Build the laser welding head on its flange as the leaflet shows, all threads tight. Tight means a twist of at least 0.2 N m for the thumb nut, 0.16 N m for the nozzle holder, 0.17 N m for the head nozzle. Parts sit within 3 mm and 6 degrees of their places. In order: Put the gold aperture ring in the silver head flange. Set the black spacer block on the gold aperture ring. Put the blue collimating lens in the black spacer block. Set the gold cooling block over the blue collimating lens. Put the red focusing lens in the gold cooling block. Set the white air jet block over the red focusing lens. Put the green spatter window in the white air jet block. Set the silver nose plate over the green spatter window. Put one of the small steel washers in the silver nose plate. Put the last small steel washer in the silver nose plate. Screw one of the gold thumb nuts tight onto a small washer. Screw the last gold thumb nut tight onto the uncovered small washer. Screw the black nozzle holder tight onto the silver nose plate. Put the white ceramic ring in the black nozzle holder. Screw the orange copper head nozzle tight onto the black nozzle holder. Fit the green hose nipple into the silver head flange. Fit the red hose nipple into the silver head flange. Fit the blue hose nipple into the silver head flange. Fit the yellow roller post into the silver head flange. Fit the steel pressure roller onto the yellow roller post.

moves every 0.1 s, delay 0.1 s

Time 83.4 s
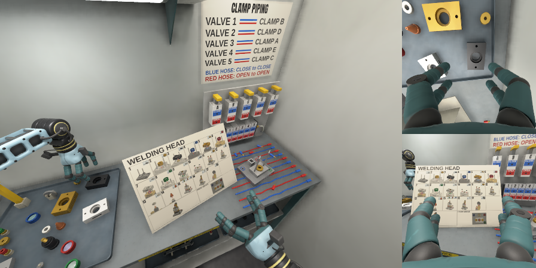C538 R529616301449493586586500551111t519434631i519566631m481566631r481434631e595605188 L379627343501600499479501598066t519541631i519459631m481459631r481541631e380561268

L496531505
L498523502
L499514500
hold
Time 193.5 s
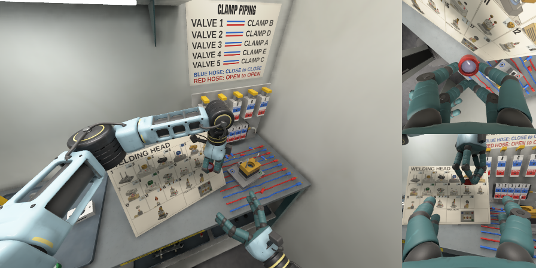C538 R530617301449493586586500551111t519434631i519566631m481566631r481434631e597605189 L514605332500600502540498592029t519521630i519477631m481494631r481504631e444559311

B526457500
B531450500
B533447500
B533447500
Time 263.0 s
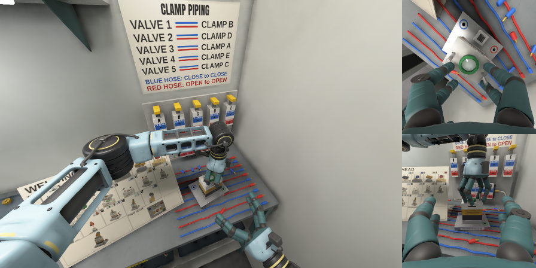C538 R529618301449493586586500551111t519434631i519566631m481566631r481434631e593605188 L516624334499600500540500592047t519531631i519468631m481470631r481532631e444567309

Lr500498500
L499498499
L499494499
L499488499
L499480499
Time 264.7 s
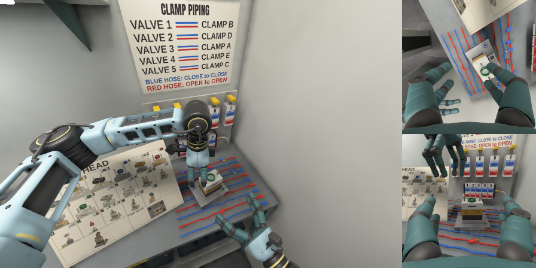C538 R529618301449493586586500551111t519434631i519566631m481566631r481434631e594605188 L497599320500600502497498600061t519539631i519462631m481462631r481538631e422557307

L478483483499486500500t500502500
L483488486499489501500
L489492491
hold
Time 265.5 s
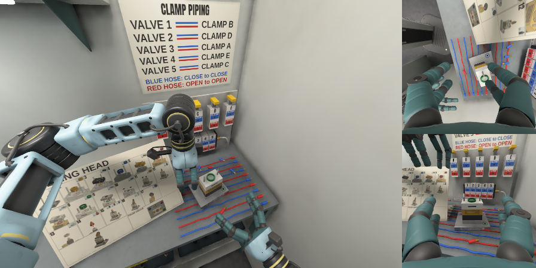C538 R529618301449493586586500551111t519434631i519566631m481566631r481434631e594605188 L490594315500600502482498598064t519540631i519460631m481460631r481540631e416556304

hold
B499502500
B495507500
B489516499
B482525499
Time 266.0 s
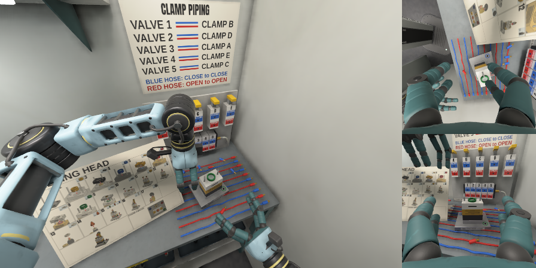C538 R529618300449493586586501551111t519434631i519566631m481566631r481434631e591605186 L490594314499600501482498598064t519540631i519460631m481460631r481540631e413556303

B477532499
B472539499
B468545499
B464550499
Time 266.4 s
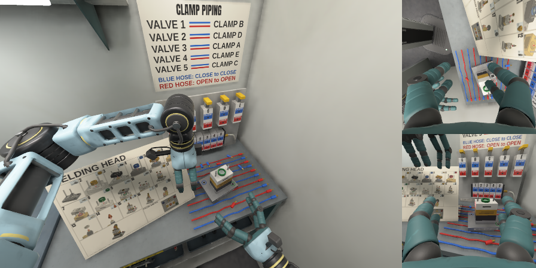C538 R529618300449493586586500551111t519434631i519566631m481566631r481434631e590605186 L490594314499600502482498598064t519540631i519460631m481460631r481540631e412556303

B462554499
B460556498
L498499499 B460557498
B460556498
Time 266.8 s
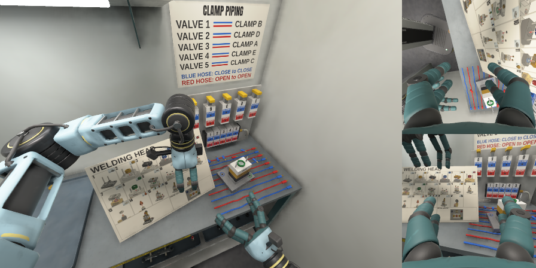C538 R529618301449493586586500551111t519434631i519566631m481566631r481434631e590605186 L490594315500600502482498598064t519540631i519460631m481460631r481540631e412556303

B461555499
B463552499
B466548499
B470542499
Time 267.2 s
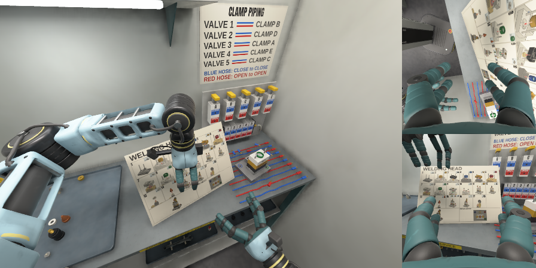C538 R529618301449493586586500551111t519434631i519566631m481566631r481434631e592605187 L490594315500600502482498598064t519540631i519460631m481460631r481540631e414556303

B475535499
B480528499
B486520499
B492512499
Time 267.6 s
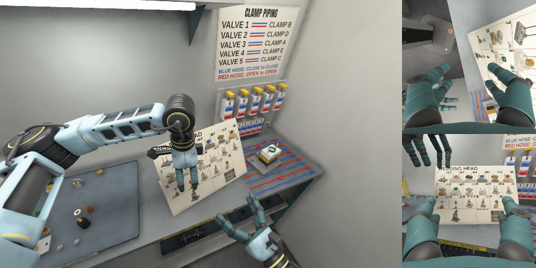C538 R530618301449493586586500551111t519434631i519566631m481566631r481434631e594605188 L490594315500600502482498598064t519540631i519460631m481460631r481540631e416556305

hold
hold
hold
hold
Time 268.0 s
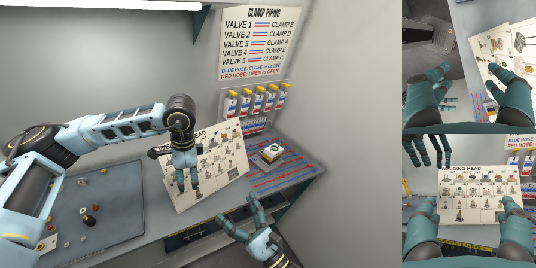C538 R529618301449493586586500551111t519434631i519566631m481566631r481434631e593605188 L490594315499600502482498598064t519540631i519460631m481460631r481540631e415556304

hold
L498499498500500500500
hold
hold
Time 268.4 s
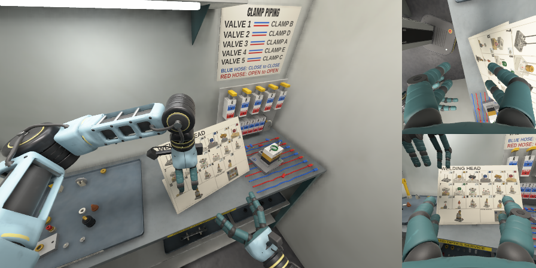C538 R529618301449493586586500551111t519434631i519566631m481566631r481434631e594605188 L490594315500600502482498598064t519540631i519460631m481460631r481540631e416556305

L496499499500502500500t500501500i500498500m500499500r500502500
L490499498500505500500t500504500i500496500m500496500r500504500
L481498497500508500500
L473497497500512500500t500505500i500495500m500494500r500505500
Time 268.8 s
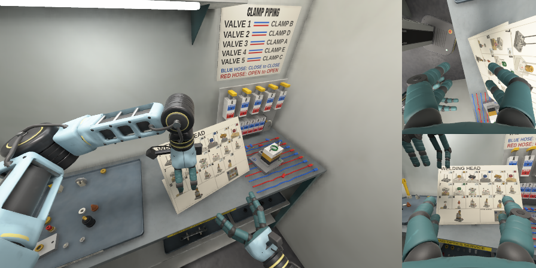C538 R529618301449493586586500551111t519434631i519566631m481566631r481434631e593605188 L488593315499600502485498599068t519542631i519458631m481458631r481542631e413556303

L465496497500515500500t500504500i500496500r500505500
L458496497500519500500t500505500i500494500m500494500r500506500
L452497496500521501500t500505500i500494500m500495500r500506500
L448498495500522501500t500505500i500494500m500494500r500505500
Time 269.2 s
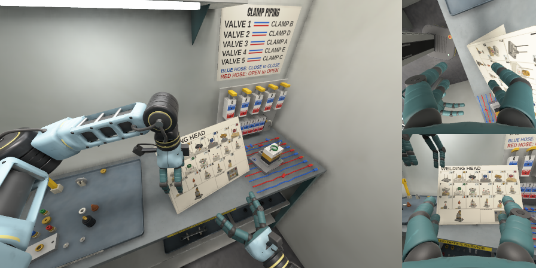C538 R529618301449493586586500551111t519434631i519566631m481566631r481434631e594605188 L476592314500600502505498600081t519549631i519452631m481452631r481549631e403556297

L447498494500522501500t500505500i500494500m500494500r500505500
L447500493500522501500i500496500m500496500r500504500
L448504491500519501500
L448509488500516501500
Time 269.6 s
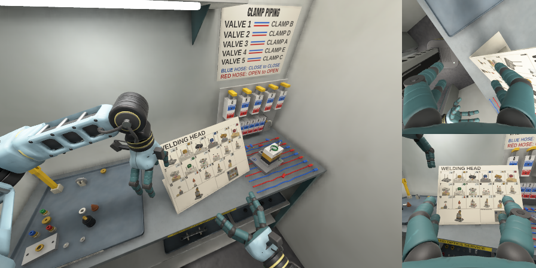C538 R529618301449493586586500551111t519434631i519566631m481566631r481434631e594605188 L461592313500600502525498597090t519553631i519447631m481447631r481553631e390557285

L448513485500513501500
L447515484500512501500
L446516484500512501500
L446516484500511501500
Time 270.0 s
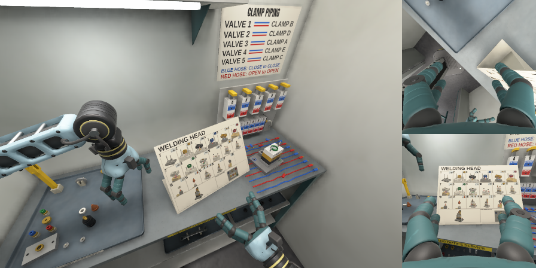C538 R529618301449493586586500551111t519434631i519566631m481566631r481434631e594605188 L443597308501600502541498591091t519554631i519446631m481447631r481554631e380556266

L446517484500511501500
L446517483500511501500
L446517483500511501500e494491437
L447517483500512501500
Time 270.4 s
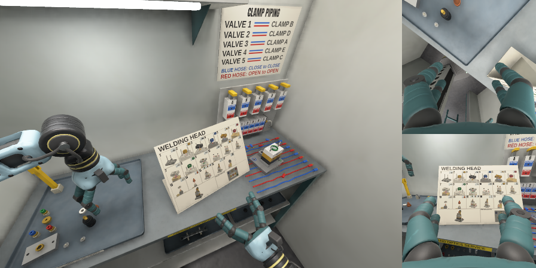C538 R529618301449493586586500551111t519434631i519566631m481566631r481434631e594605188 L426603303500600502552498586091t519554631i519446631m481447631r481554631e375553246

L448518483500512500500
L448520482500512501500
L448519482500511501500
L448519482500511501500
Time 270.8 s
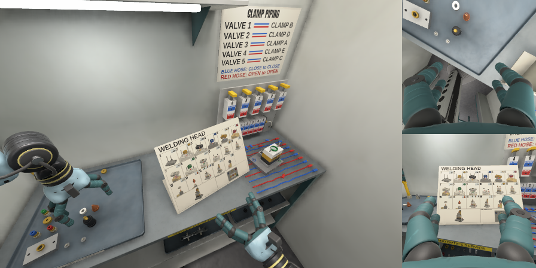C538 R529619301449493586586500551111t519434631i519566631m481566631r481434631e594605189 L409610298501600502562498578091t519554631i519446631m481447631r481554631e376551229

L449519482500511501500
L449521481500511501500
L449521481500511501500e510497473
L448520482500511501500
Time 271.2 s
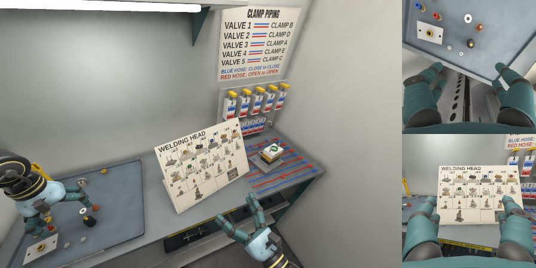C538 R529619301449493586586500551111t519434631i519566631m481566631r481434631e594605189 L393616293501600502571498570091t519554631i519446631m481447631r481554631e380549218

L448519483500512501500
L449519483500512501500
L450519483500512501500e505501490
L451521483500511501500
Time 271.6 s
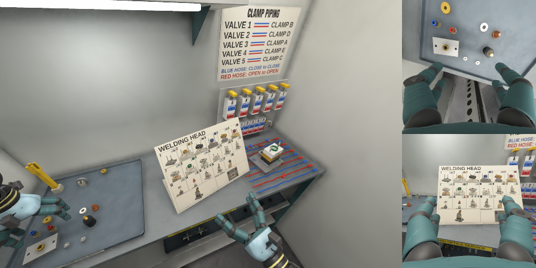C538 R529618301449493586586500551111t519434631i519566631m481566631r481434631e594605188 L377622288502600502580498560091t519554631i519446631m481447631r481554631e382548214

L458525486500509501500
L467529490500507501500
L479532495
L488533498e495507509
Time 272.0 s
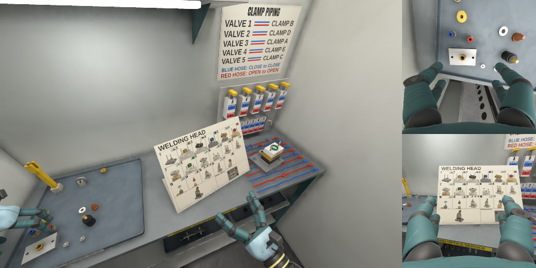C538 R529617301449493586586500551111t519434631i519566631m481566631r481434631e594605188 L366628284502600501584498554091t519554631i519446631m481447631r481554631e381548214

L495529500
L498522501
L500514500
hold
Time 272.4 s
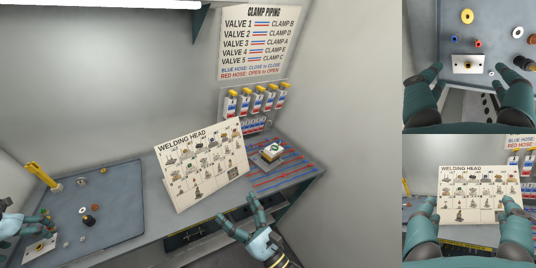C538 R529617301449493586586500551111t519434631i519566631m481566631r481434631e594605188 L363638284501600501585498553091t519554631i519446631m481447631r481554631e380550217

hold
hold
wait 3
L503499501
hold
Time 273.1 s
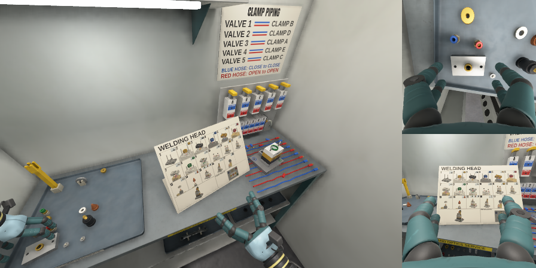C538 R529617301449493586586500551111t519434631i519566631m481566631r481434631e594605188 L363639284501600501585499553091t519554631i519446631m481447631r481554631e380550217

hold
hold
hold
L501500500
L501502500
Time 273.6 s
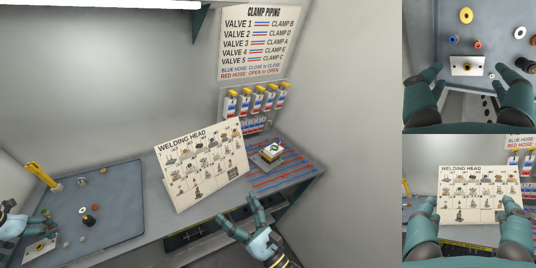C538 R529617301449493586586500551111t519434631i519566631m481566631r481434631e594605188 L364639284501600501585499553091t519554631i519446631m481447631r481554631e380550217

L500504499
L500507498
L500509498
L500511498500501500500
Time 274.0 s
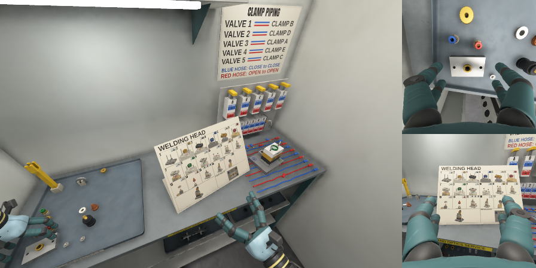C538 R529617301449493586586500551111t519434631i519566631m481566631r481434631e594605188 L364641284501600501585498553091t519554631i519446631m481447631r481554631e380550218

L499513499
L499514498
L500514498
L501514499
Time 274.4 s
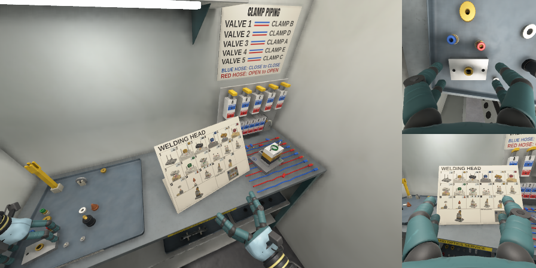C538 R529617301449493586586500551111t519434631i519566631m481566631r481434631e594605188 L363645284501600501585498552091t519554631i519446631m481447631r481554631e379551220

L501513499
L501513499e498505504
L501512499
L501510500
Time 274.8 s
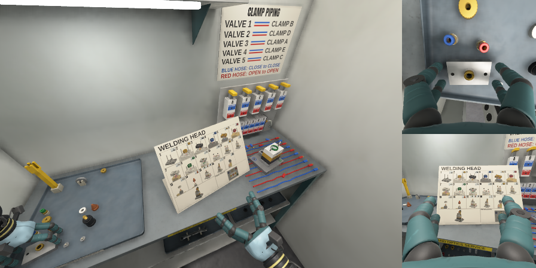C538 R529618301449493586586500551111t519434631i519566631m481566631r481434631e594605188 L363650283501600501585498552091t519554631i519446631m481447631r481554631e378553221

L500508500
L501505500
hold
hold
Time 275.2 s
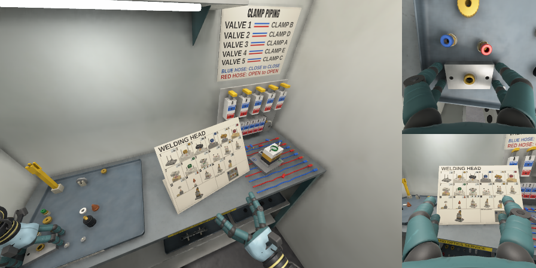C538 R529619301449493586586500551111t519434631i519566631m481566631r481434631e594605188 L363653284501600501585498552091t519554631i519446631m481447631r481554631e378554222

hold
L501500500i500501500m500501500r500499500
L501500500500499500500t500494501i500509501m500508501r500491501
Lt500496500i500504500m500504500r500495500
Lt500496500i500504500m500504500r500496500
Lt500497499i500498499m500498499r500501499
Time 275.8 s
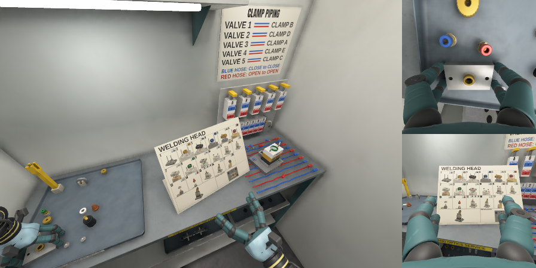C538 R529619301449493586586500551111t519434631i519566631m481566631r481434631e594605188 L363653284501600501585498553083t519549631i519450631m481450631r481549631e378554223

Lt500496500r500501500
Lt500494501i500511501m500511501r500489501
Lt500482499i500531498m500530498r500470498
Lt500471497i500547492m500547492r500455491
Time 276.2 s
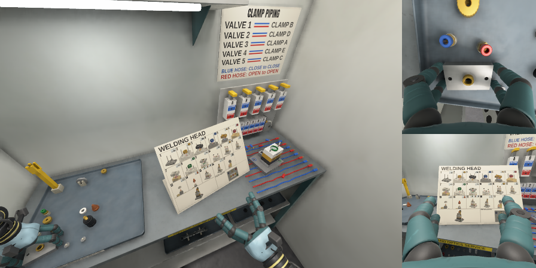C538 R529619301449493586586500551111t519434631i519566631m481566631r481434631e594605188 L363653284501600501585498553080t519547631i519451631m481451631r481547632e378554223

Lt500469496i500548490m500548490r500453489
Lt500470496
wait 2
Re501506499 L501494500e502504494
L500488500
L500478500
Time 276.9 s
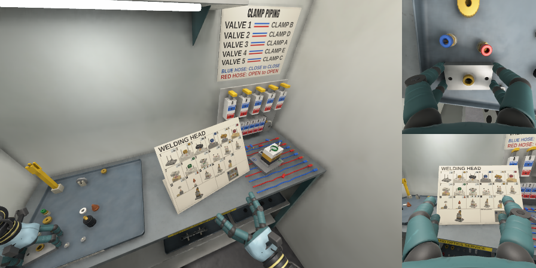C538 R529618301449493586586500551111t519434631i519566631m481566631r481434631e594606188 L363652284501600501585498553077t519546631i519452631m481453631r481546631e378554222

L500469499
L502460499
L505455500e507493483
L517456504
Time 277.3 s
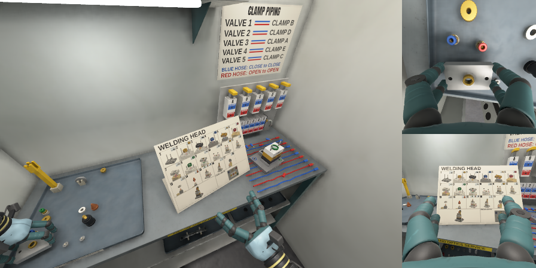C538 R529617301449493586586500551111t519434631i519566631m481566631r481434631e595605188 L363641284501600502585498553077t519546631i519452631m481453631r481546632e380550217

L529460508
L540465511
L547469514
L551470515500500500500e499499504
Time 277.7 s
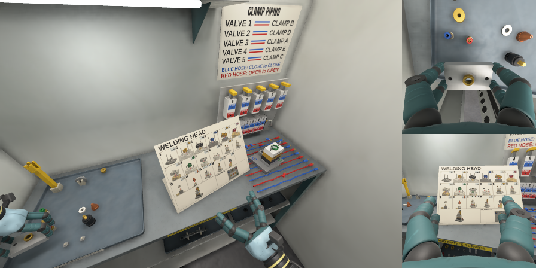C538 R529617301449493586586500551111t519434631i519566631m481566631r481434631e594605188 L373628287501600502585499553077t519546631i519452631m481453631r481546632e381549214

L553471516
L552471515
L551471515
L551471514e492505519
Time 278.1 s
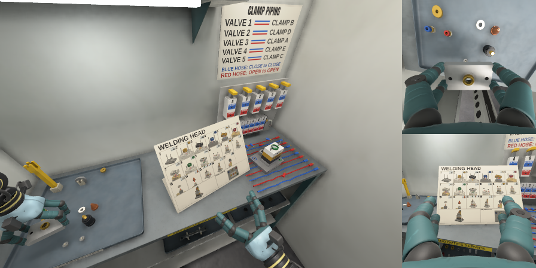C538 R529616301449493586586500551111t519434631i519566631m481566631r481434631e594605188 L387620291500600502585499553077t519545631i519452631m481453631r481546632e380548217

Re500499500 L552471514
L552471514e491507528
L552472514
L553473514
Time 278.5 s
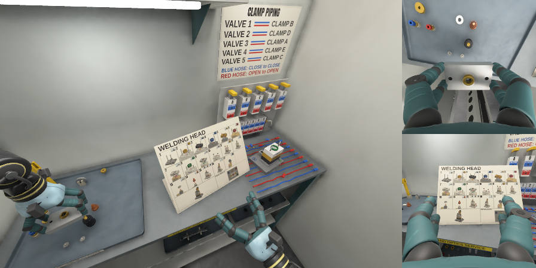C538 R529617301449493586586500551111t519434631i519566631m481566631r481434631e594605188 L403611296500600502585499553077t519545631i519452631m481453631r481546632e378551225

L555476514
L556479515
L556480516
L555481516
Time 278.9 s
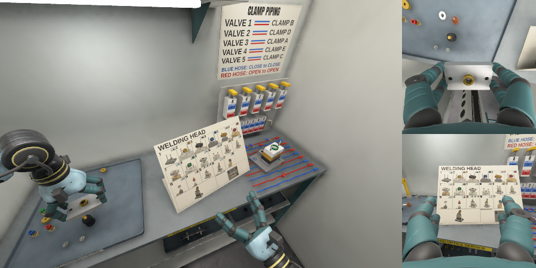C538 R529617301449493586586500551111t519434631i519566631m481566631r481434631e594605188 L422603301500600502585499553077t519545631i519452631m481453631r481546632e375552240

L554482516
L554482515
L555481515
L555480514
